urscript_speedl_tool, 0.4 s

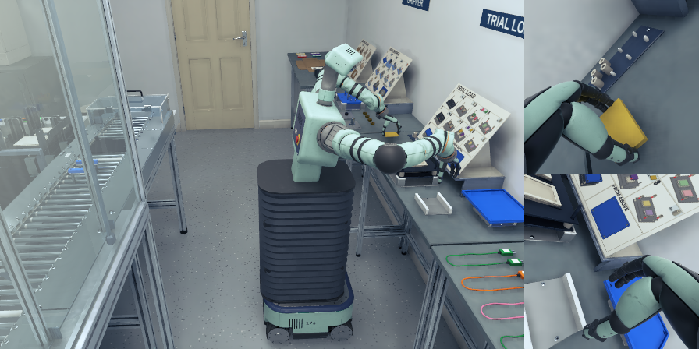R 668 735 1328, 0 100 0, 83 0 55, 66, tips 13 0 105, 18 78 105, 3 78 105. L 667 839 2023, 2 100 0, -100 2 -6, 65, tips 13 -2 105, 18 -79 106, 4 -80 105. Base. Camera 877, -1 47 88, 100 3 0

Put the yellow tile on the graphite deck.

speedl(in_tool([-0.001, -0.001, 0.000, 0.00, 0.00, 0.00]), a=5) # right
rq_move(47) # right
set_thumb([0.000, 0.000, 0.000]) # right
set_index([0.000, 0.000, 0.000]) # right
set_middle([0.000, 0.000, 0.000]) # right
speedl(in_tool([0.258, 0.032, -0.097, -0.02, 0.01, 0.03]), a=5) # left
rq_move(97) # left
set_thumb([0.000, 0.000, 0.000]) # left
set_index([0.000, 0.000, 0.000]) # left
set_middle([0.000, 0.000, 0.000]) # left
set_base([0.000, 0.000, 0.000])
